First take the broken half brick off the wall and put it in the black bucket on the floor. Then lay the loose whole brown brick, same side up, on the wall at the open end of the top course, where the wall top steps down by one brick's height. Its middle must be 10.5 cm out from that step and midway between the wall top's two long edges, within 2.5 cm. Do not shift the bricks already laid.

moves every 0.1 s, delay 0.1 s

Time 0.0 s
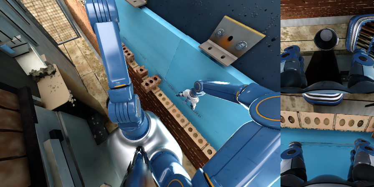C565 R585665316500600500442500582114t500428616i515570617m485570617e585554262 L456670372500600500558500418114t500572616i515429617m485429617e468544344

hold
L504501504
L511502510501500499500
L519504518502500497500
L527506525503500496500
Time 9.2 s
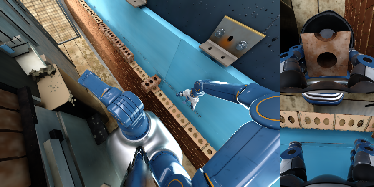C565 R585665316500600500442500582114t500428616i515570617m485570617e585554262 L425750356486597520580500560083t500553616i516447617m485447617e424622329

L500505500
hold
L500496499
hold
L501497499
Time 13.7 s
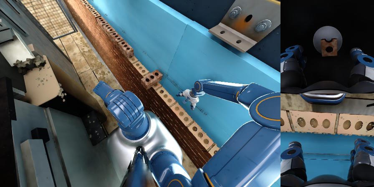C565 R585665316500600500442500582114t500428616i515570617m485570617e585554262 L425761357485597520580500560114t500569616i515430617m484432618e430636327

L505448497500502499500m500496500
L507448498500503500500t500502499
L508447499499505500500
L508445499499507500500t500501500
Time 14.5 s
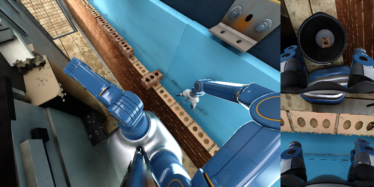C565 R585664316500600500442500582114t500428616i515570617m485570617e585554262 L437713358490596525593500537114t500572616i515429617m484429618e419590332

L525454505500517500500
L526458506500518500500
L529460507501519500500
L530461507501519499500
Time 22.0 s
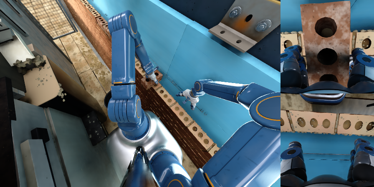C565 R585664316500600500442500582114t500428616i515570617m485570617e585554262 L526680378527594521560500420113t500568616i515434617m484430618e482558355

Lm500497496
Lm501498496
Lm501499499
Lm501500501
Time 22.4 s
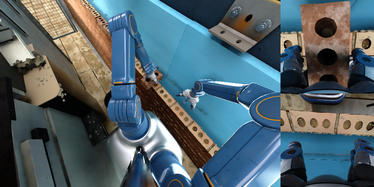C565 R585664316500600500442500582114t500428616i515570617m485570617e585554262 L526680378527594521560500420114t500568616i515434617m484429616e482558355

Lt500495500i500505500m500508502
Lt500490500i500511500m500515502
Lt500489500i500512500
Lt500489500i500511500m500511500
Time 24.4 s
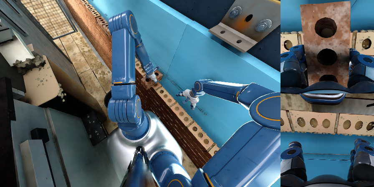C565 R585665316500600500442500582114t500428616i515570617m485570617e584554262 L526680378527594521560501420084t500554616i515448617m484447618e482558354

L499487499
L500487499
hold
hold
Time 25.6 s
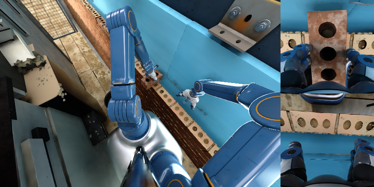C564 R585664316500600500442500582114t500428616i515570617m485570617e585555263 L525675380528594522565499424077t500554615i517459617m486451618e481554353

L479508528501482503500
L477509527502482503500t500480499i499503500m500505499
L478509524502483503500m501505499
L477509524502483504500t500479499i500503500
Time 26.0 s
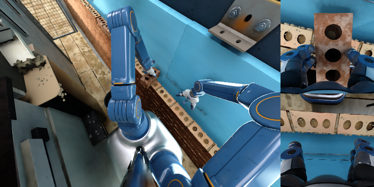C564 R585665316500600500442500582114t500428616i515570617m485570617e584554263 L519675390523593527581497442069t500553615i515464616m484460617e482554353

L477509524502483504500m501506500
L477509524501483504500t500478498i500502499m501506499
L477509525501483504500t500477498i500502499
L479508524501483505500
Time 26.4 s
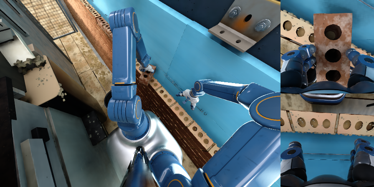C564 R585664316500600500442500582114t500428616i515570617m485570617e584554263 L512675400516594531593496464067t500553615i515466616m483460617e486555353

L479508523501483505500t500478498
L480508522501483504500
L480508522501483504500i500502500
L482508522501483505500t500479499
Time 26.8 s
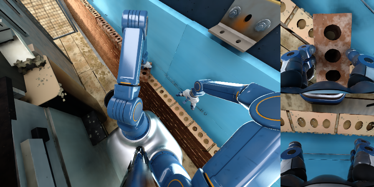C564 R585664316500600500442500582114t500428616i515570617m485570617e584554263 L507675407510594533598496482067t500553615i515465616m483460617e501556352

L483508522501483505500
L483508521501483504500m502506500
L483508519500483504500
L484508518500483504500
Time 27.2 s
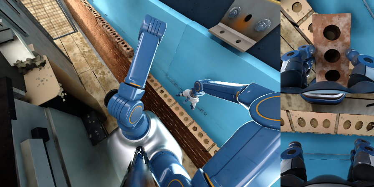C564 R585664316500600500442500582114t500428616i515570617m485570617e584554263 L503675415502594535600496504067t500552615i515464617m483458617e515563351

L485508517500483504500
L485509517500482504500
L486509516499482504500
L485509518499483504500
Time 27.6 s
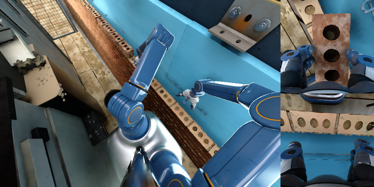C564 R585664316500600500442500582114t500428616i515570617m485570617e584554263 L499674423493594534596497529068t500550615i515463617m484457617e523572351

L483508521500483504500
L479508527500483504500
L477508531499484503500
L477509527499488503500
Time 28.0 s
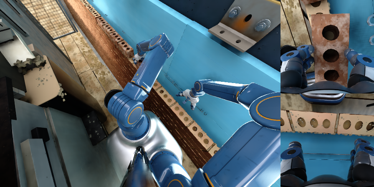C564 R585664316500600500442500582114t500428616i515570617m485570617e584554263 L494674434486594531587497548067t500549615i514462617m483455617e523585354

L480508520499492503500
L483508515499494503500
L485508512499495503500
L489508506t500483498m503511499
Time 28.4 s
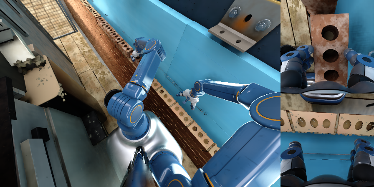C564 R585664316500600500442500582114t500428616i515570617m485570617e584554263 L489674440484594530584497554067t500548615i514462617m482455617e517591357

hold
L493508500
hold
L492514501i502507498m502511499
L492510501t500490500i502500500m502505500
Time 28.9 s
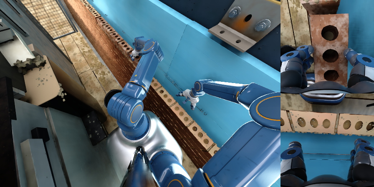C564 R585664316500600500442500582114t500428616i515570617m485570617e584554263 L489674441484594530584497554067t500548615i513461617m482455617e516592357

L492505502t500505502i502488501m502492501
L491500505t500516501i502480501m502484501
L491498507499499503500t500517500i501477500m502484500
L496500509t500517498m502486499
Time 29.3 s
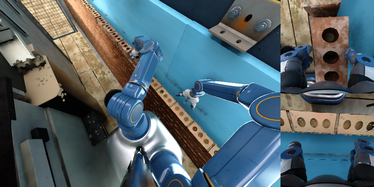C565 R585664316500600500442500582114t500428616i515570617m485570617e585554262 L487673443482594530584499555090t500558617i515447619m483444619e514593357

L499503510500501501500t500513497i500490498
L499509507t500504499i500495499m501496499
L500512503500501500500t500499500
L501513502t500497501
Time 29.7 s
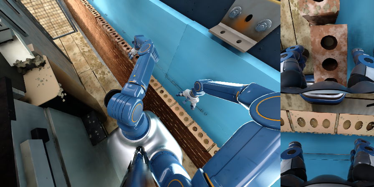C565 R585664316500600500442500582114t500428616i515570617m485570617e585554262 L487676446481594530584500554108t500568615i515438617m485437618e510598359

L502512503
L501507502
hold
hold
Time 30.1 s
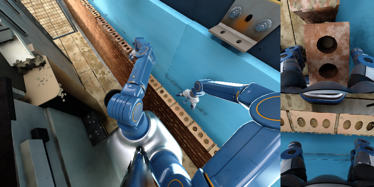C565 R585664316500600500442500582114t500428616i515570617m485570617e584554262 L487680447482594530584500554106t500565616i515437617m485436617e508602359

Lt500497500i500503500m500503500
Lt500492500i500508500m500508500
Lt500488500i500512500m500512500
Lt500488500i500512500m500512500
Lt500489500i500512500m500512500
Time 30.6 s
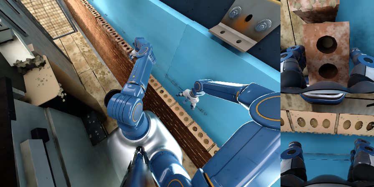C565 R585664316500600500442500582114t500428616i515570617m485570617e584554262 L487680447482594530584500554090t500558616i515444618m485444617e508602359

Lt500500499i500503500m500503500
Lt500494501i500505501m500505501
Lt500486500i500510500m500510500
Lt500479500i500515500m500514500
Lm500514500
Lt500480499i500516499m500516499
hold
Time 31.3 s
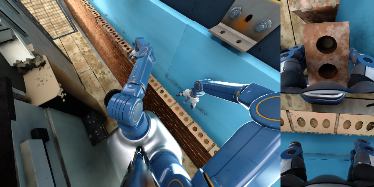C565 R585665316500600500442500582114t500428616i515570617m485570617e584554262 L487680447482594530584500554084t500554616i515448617m485448617e508602359

hold
L496499500500499500500
L492499500
L489498501500498500500
L486498501500497500500
L485498500
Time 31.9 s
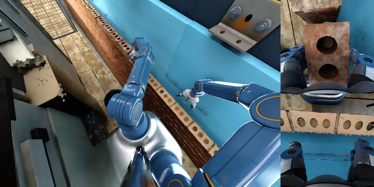C565 R585665316500600500442500582114t500428616i515570617m485570617e584554262 L485680447481594529583500555084t500555616i514448617m483448617e506602359

L486498500500498500500
L489498500
hold
Li503515500m503514500
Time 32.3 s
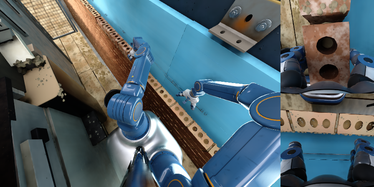C565 R585665316500600500442500582114t500428616i515570617m485570617e584554262 L483680447481594528582500557084t500555616i513448617m483449617e505603360

L496498500501500500500
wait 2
Lt500484500i502512500m502511500
Lt500495500i501504500m501504500
L496497500t500501500i500499500m500499500
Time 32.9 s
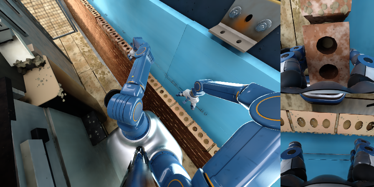C565 R585665316500600500442500582114t500428616i515570617m485570617e584554262 L482680447480594528582500557085t500555616i514448617m483448617e505603360

L497496500t500501500
L497496501t500501500i500498500m500498500
L498495501t500501500i500497500m500497500
L496491499t500504500i500493500m500493500
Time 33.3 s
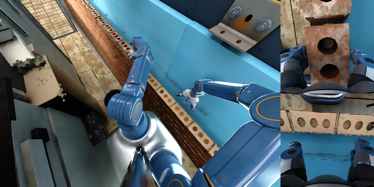C565 R585665316500600500442500582114t500428616i515570617m485570617e584554262 L482679447480594529582500557090t500559615i514446617m483447617e505602360

L493484497t500509500i501488500m501490500
L489472495t500514499i501487501m501486501e510478498
L488462494t500510499m501490500
L493457495t500504500m501494500
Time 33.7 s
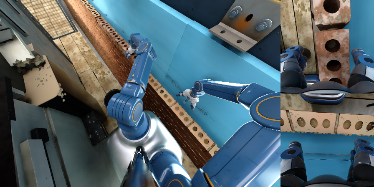C565 R585664316500600500442500582114t500428616i515570617m485570617e584554262 L477664445481594529582499557114t500572615i515432618m484433618e509592359

L497458497t500500501i501497499m501496499
L499469498
L500481498
L499492499
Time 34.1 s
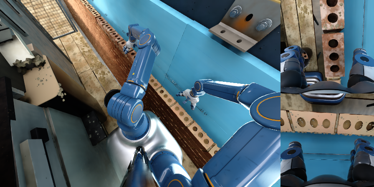C565 R585664316500600500442500582114t500428616i515570617m485570617e584554262 L477653444481594529582499557114t500572615i515431617m485430617e511582358

L500497500i500499500
hold
L500500500
hold
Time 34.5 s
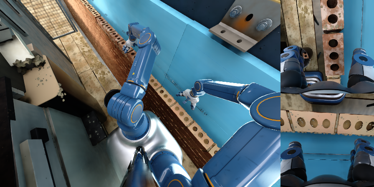C565 R585664316500600500442500582114t500428616i515570617m485570617e584554262 L477652444481594529582499557114t500572616i515429617m485430617e511581358

hold
hold
hold
hold
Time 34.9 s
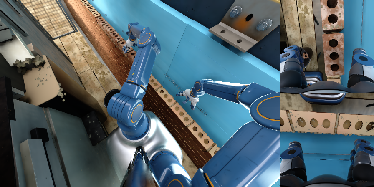C565 R585664316500600500442500582114t500428616i515570617m485570617e584554262 L477653444481594529582499557114t500572616i515429617m485430617e511581358

hold
hold
hold
hold
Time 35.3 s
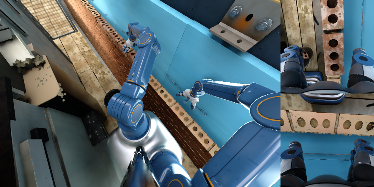C565 R585664316500600500442500582114t500428616i515570617m485570617e584554262 L477653444481594529582499557114t500572616i515429617m485430617e511581358

done
